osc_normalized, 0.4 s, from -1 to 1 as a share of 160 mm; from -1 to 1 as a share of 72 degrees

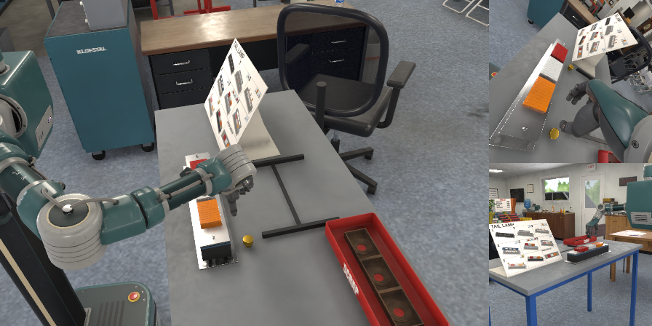R 564 -156 123, 1 -3 -100, 6 100 -2, 44, tips 15 18 124, 24 77 125, 6 76 125, -10 40 66, -21 39 59. Base. Camera 548 -892 828, 5 78 -62, 99 -11 -5

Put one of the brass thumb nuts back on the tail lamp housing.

[0.138, -0.205, -0.154, 0.016, 0.012, 0.325, 0.05, 0.000, 0.000, 0.000, 0.000, 0.000, 0.000, 0.000, 0.000, 0.000, 0.000, 0.000, 0.000, 0.000, 0.000, 0.000, 0.000, 0.000, 0.000]
